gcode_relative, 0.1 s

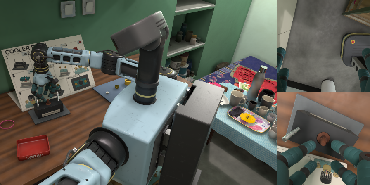R 605 -155 96, 0 -1 -100, 6 100 -1, 22, tips 19 -19 131, 19 19 131, -19 19 131, -19 -19 131. L 337 472 221, 0 0 -100, 0 -100 0, 112, tips 19 66 131, 19 -66 131, -19 -66 131, -19 66 131. Base. Camera -160 576 811, 32 -78 -55, -89 -44 11

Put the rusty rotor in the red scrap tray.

T1 G91 G1 X-0.4 Y-0.8 Z-2.2 A0.0 B0.0 C0.0 S22.0
